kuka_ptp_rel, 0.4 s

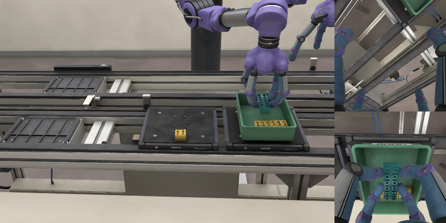R joints 54 -10 51 44 -134 34, 745 -151 103, 0 0 -100, 93 37 -1, 40, tips 0 -30 177, 31 3 178, 4 30 177, -29 -3 177. L joints 60 -16 55 58 -156 145, 732 87 210, 0 0 -100, -37 -93 0, 195, tips 0 110 179, 110 0 179, 0 -110 179, -110 0 179. Camera 1652 -776 652, -83 28 -48, 34 94 -3

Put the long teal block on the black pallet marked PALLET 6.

R: PTP_REL {A1 -0.74, A2 1.34, A3 4.77, A4 5.73, A5 -7.03, A6 -4.09}
R: GRIP(25.2)
R: SET_thumb({thumb_x 1.0, thumb_y -1.4, thumb_z 0.9})
R: SET_index({index_x 2.1, index_y 1.4, index_z 1.1})
R: SET_middle({middle_x -1.5, middle_y 2.1, middle_z 1.2})
R: SET_ring({ring_x -2.0, ring_y -1.3, ring_z 0.7})
